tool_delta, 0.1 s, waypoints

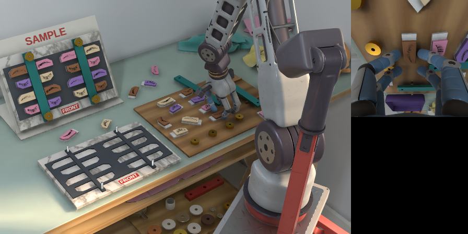R 204 1019 1455, 21 97 16, -61 0 79, 29, tips 18 -23 147, 18 23 146, -18 23 146, -18 -23 146. Base. Camera 1051, 3 59 81, 100 -5 0

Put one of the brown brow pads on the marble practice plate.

R500499505500500500489t500505500i500496500m500496500r500504500 B500500500
